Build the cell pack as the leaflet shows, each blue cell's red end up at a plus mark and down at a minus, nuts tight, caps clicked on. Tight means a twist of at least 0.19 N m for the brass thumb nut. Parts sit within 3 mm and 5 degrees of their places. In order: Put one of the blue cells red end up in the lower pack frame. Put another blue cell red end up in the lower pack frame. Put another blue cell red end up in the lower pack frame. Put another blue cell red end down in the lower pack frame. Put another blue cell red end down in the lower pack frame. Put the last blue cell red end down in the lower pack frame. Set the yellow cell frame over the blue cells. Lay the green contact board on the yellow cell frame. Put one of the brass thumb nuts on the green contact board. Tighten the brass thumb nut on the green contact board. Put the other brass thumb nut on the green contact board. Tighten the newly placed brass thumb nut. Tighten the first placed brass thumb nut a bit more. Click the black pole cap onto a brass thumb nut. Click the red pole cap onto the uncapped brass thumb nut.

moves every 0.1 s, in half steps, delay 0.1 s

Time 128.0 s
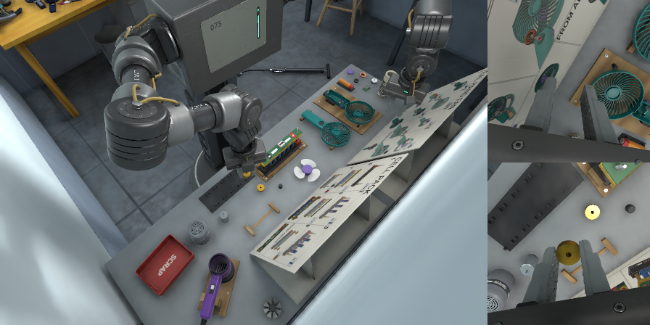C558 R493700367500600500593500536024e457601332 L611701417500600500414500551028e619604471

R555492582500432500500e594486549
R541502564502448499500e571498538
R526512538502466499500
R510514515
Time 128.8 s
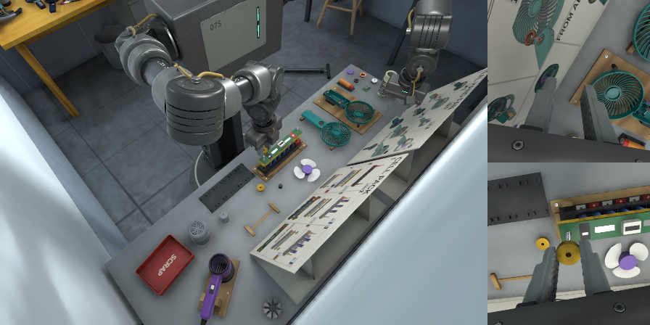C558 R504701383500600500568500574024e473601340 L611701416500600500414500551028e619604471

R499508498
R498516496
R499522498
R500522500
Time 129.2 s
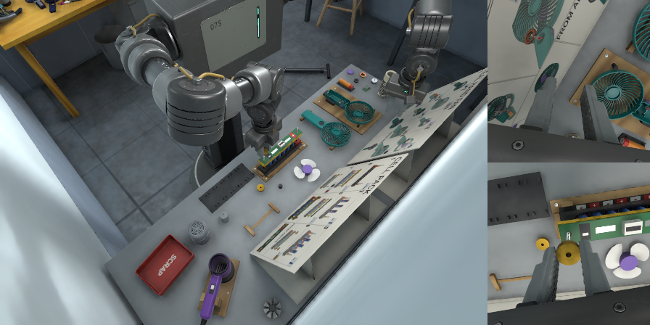C558 R504703382500600500568500574024e473603340 L611701417500600500414500551028e619604471

R500522500
R500520500
R498516501
R500510500
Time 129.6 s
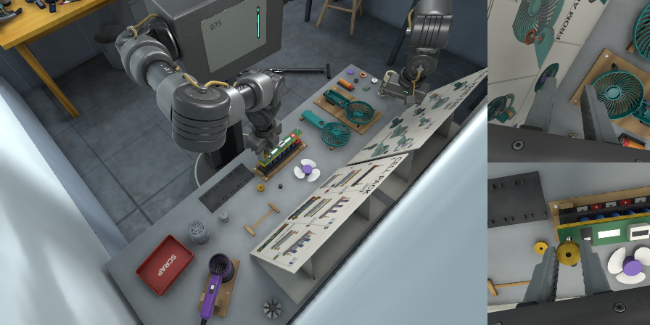C558 R504707383500600500568500574024e475607339 L611701417500600500414500551028e619604471

R500506500
R500502500
hold
hold
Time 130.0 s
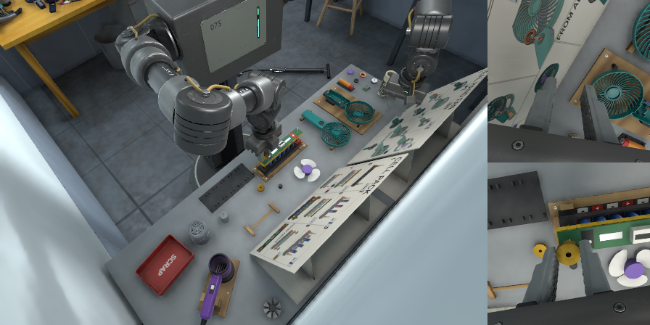C558 R504708383500600500568500574024e475608339 L611701417500600500414500551028e619604471

R500508500500500500506
R500516500
R498520501
R500518500500506500500
R500512500500546500500
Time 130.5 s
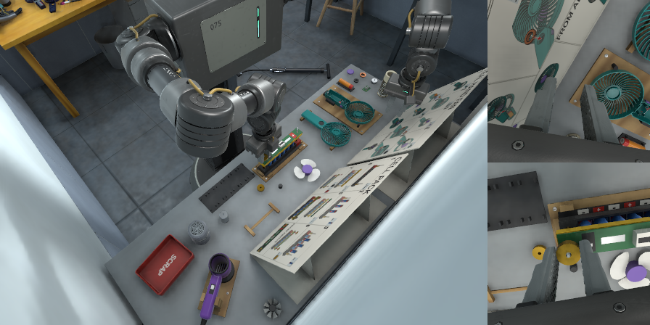C558 R504711383500600500568500573024e476611339 L611701417500600500414500551028e619604471

R500506500500590500500
R500502500499616498500e500504500
R500502500500622500500
R500502500500624500500
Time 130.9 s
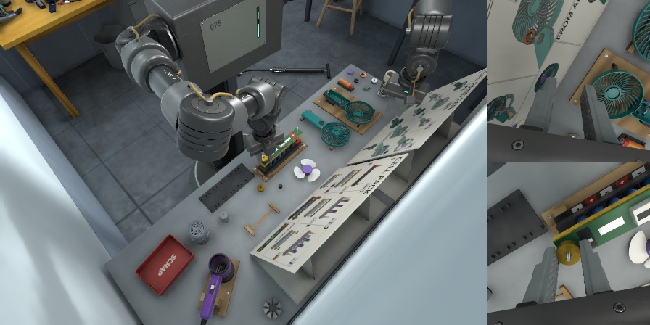C558 R504712382500600500597500524024e476612339 L611701417500600500414500551028e619604471

R500502500500624500500
R500502500499624498500e503504501
R500502500499624498500
R500502500500624500500
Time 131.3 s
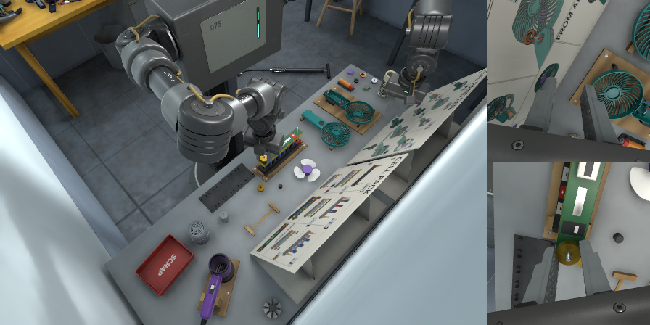C558 R504712382500600500583500444024e475613338 L611700417500600500414500551028e619604471

R500502500500622500500
R500502500500622500500e500504500
R500502500500624500500
R502502499500622500500
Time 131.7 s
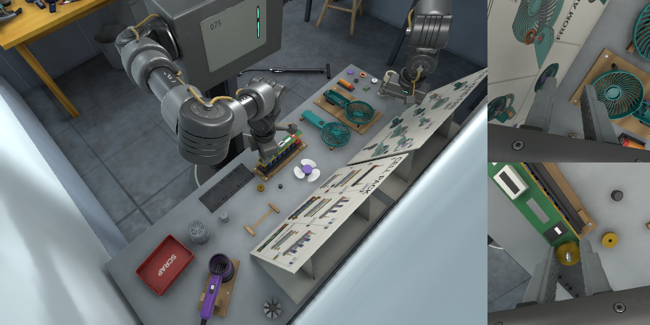C558 R504712383500600500514500401024e475614338 L611701417500600500414500551028e619604471

R502502499500622500500
R502502499500624500500e500504500
R502502499500624500500
R502502499498624501500
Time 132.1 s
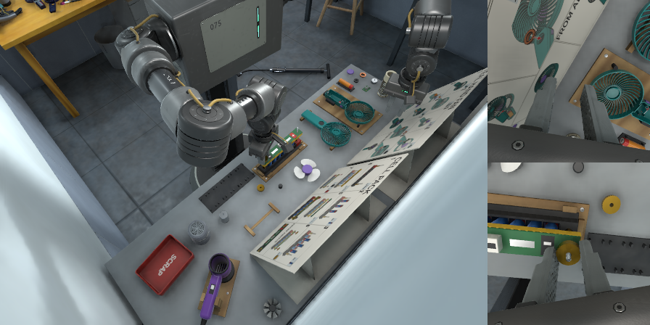C558 R504712383500600501436500423024e475615337 L611701417500600500414500551028e619604471

R500502500498622501500
R500502500500622500500e501504502
R499502498499624498500
R499502498500624500500
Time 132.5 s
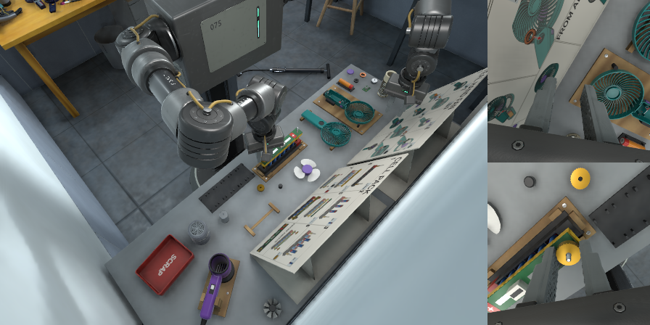C558 R504712383500600500400500495024e474616337 L611701417500600500414500551028e619604471

R499502498500622500500
R499502498500622500500
R499502498500624500500e500502500
R499502498500624500500
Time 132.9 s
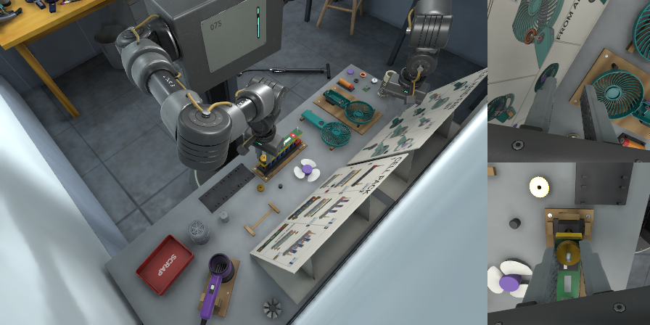C558 R504712383500600500429500571024e474618336 L611701417500600500414500551028e619604471

R500502500500622500500
R500502500500622500500
R500502500500616500500
R500502500500576500500
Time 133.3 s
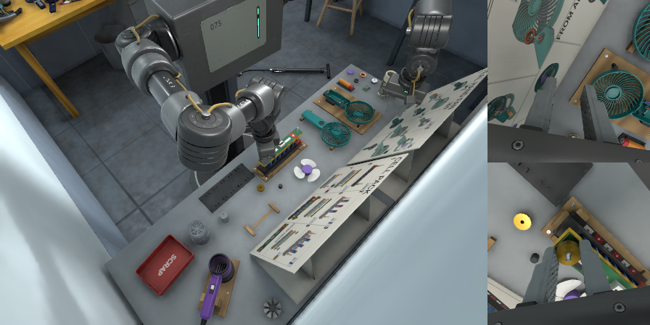C558 R504712383500600500505500600024e474619336 L611701417500600500414500551028e619604471

R500502500500532500500
hold
hold
R500502500500500500514
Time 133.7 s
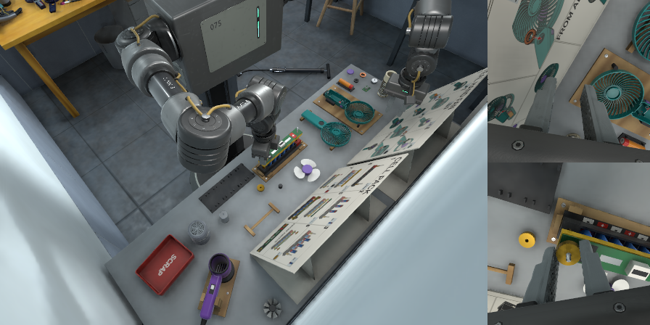C558 R504712383500600500529500596024e474619336 L611701417500600500414500551028e619604471

R500502500500500500507
hold
hold
hold
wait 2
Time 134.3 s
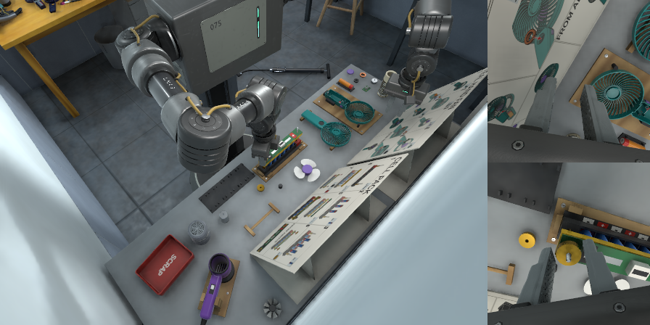C558 R504713383500600500529500596031e474619336 L611701417500600500414500551028e619604471

hold
R498498501500492500500
R498498501500454500500e501490502
R500498500500410500500
R500500500500384500500
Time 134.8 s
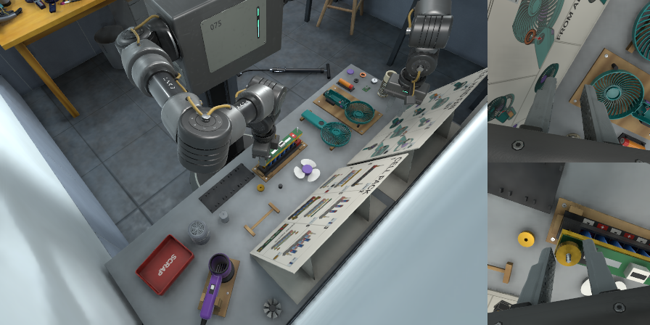C558 R504712383500600500510500600031e474618336 L611701417500600500414500551028e619604471

R500500500500378500500
R500500500500378500500e500492500
R500500500500376500500
R500498500500376500500
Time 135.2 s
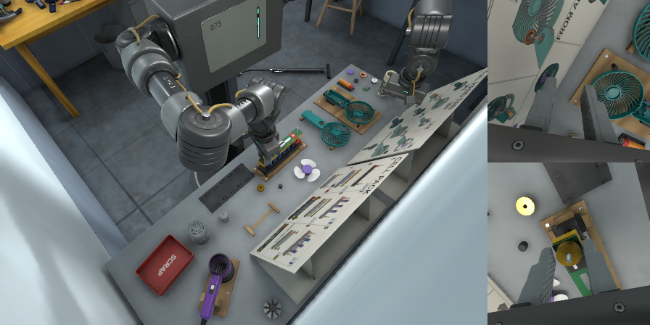C558 R504712383500600500434500575031e474617337 L611701417500600500414500551028e619604471

R498500501500378500500
R500500500500378500500e504490504
R500500500500378500500
R500498500500378500500
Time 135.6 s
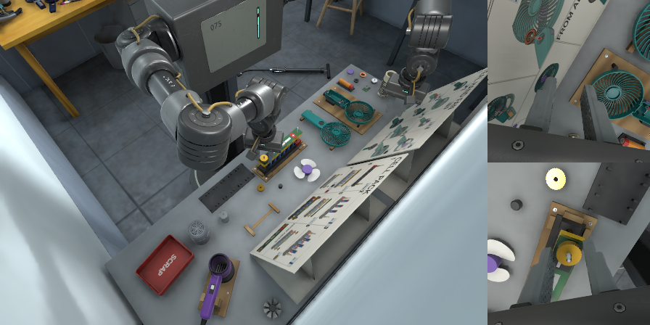C558 R504712382500600500400500501031e474616337 L611701417500600500414500551028e619604471

R498500501500378500500
R500500500500378500500
R500500500500378500500e504490504
R500500500500378500500
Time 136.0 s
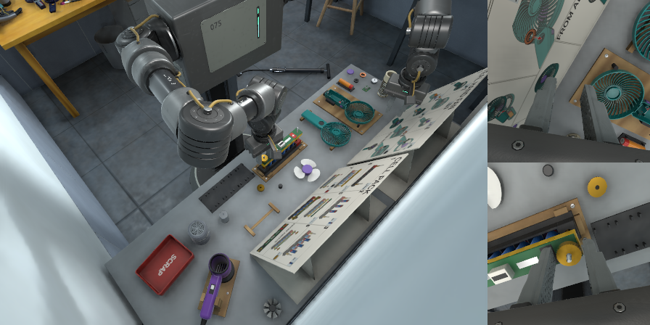C558 R504712383499600500432500427031e475615338 L611701417500600500414500551028e619604471

R499498498500376500500
R500498500500376500500
R500500500500378500500e500492500
R500500500502378499500
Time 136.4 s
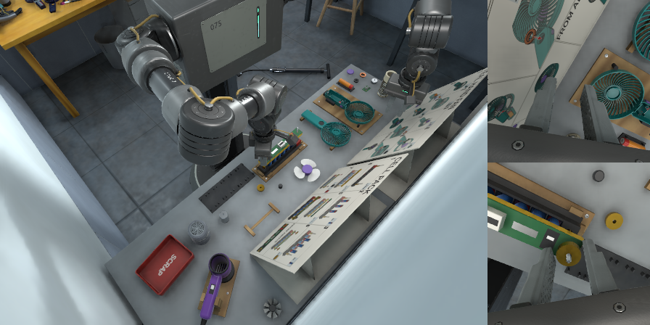C558 R504712383500600500508500400031e475614338 L611701417500600500414500551028e619604471

R500500500500378500500
R500498500500378500500
R498500501500376500500e504492504
R498500501500376500500
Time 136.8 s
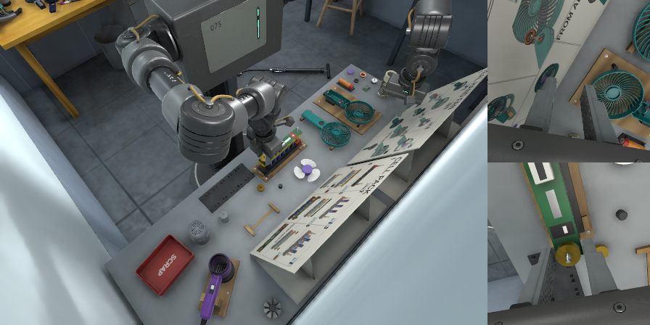C558 R504712383500600499579500439031e475613338 L611701417500600500414500551028e619604471

R500500500500376500500
R500500500500378500500
R500498500500378500497e498492501
R500498500500378500497
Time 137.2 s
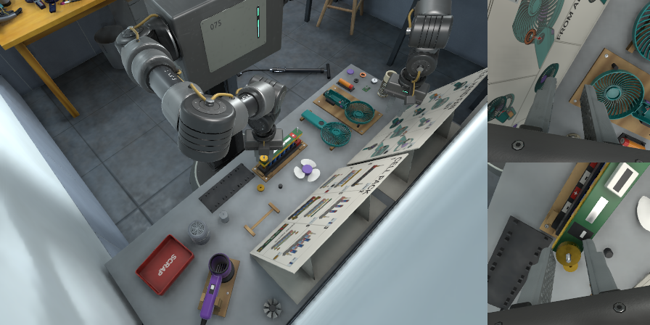C558 R504712383500600499598500518031e476612339 L611701417500600500414500551028e619604471

R500500500501394502497
R500500500501470502497
R500500500500556500500e499500498
R500500500500610500497
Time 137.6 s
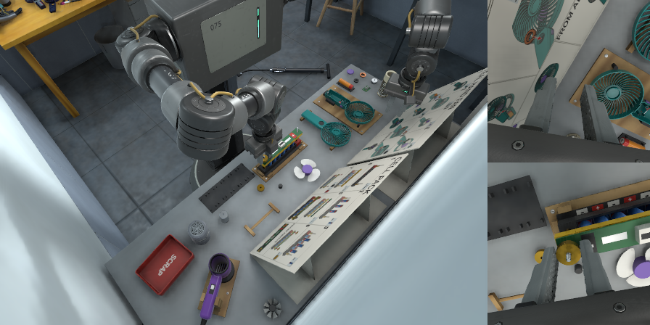C558 R504712383500600500581500559025e475612339 L611701417500600500414500551028e619604471

R498500501500622500500
R498500501500624500497e499504498
R500500500500624500497
R500500500500622500497
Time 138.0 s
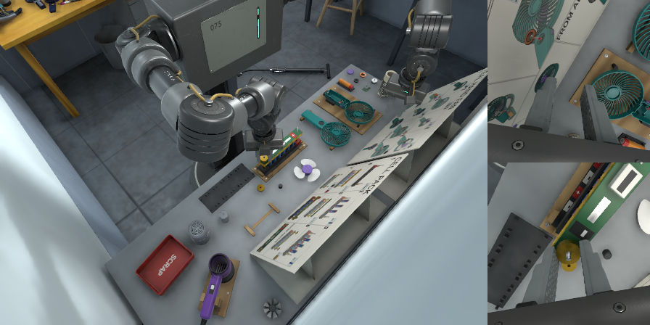C558 R504712382500600500598500482024e475613338 L611701417500600500414500551028e619604471

R500500500499622498497e500504500
R500500500499622498497
R500500500500622500497
R500502500500622500497
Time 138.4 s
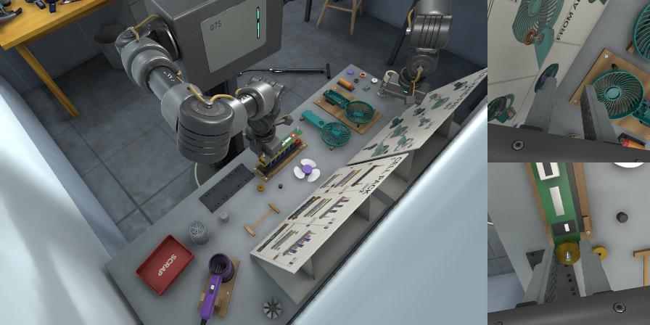C558 R504712383500600500553500415024e475614338 L611701417500600500414500551028e619604471

R500502500500624500497e500502500
R500502500500622500497
R502502499500622500497
R502502499500624500497
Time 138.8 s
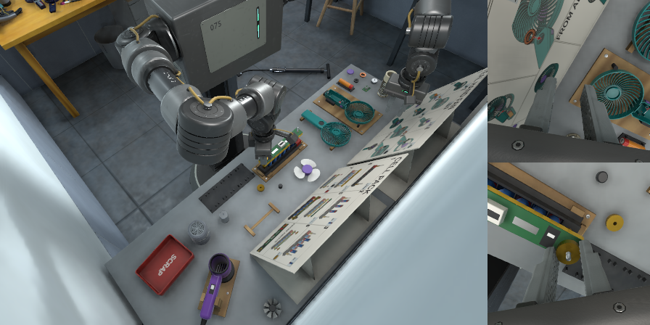C558 R504712383500600500473500404024e475615338 L611701417500600500414500551028e619604471

R501502497500624500500
R499502498498624501497e503502501
R499502498498622501497
R499502498498622501497
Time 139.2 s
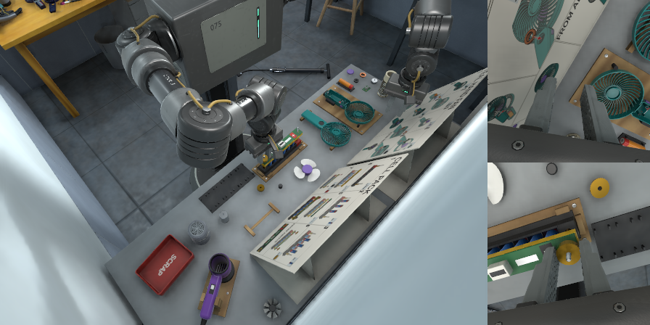C558 R504712383500600500410500456024e475616337 L611701417500600500414500551028e619604471

R499502498500622500497
R499502498500622500497e500504500
R499502498500622500497
R499502498498622501497
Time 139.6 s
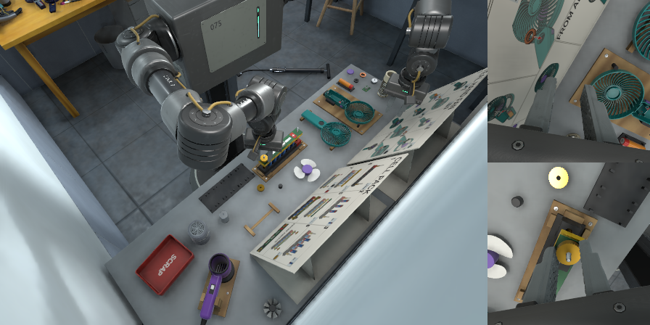C558 R504712383500600501407500537024e474617337 L611701417500600500414500551028e619604471

R499502498500622500497
R499502498500622500500e501504502
R499502498500622500500
R499502498500622500497
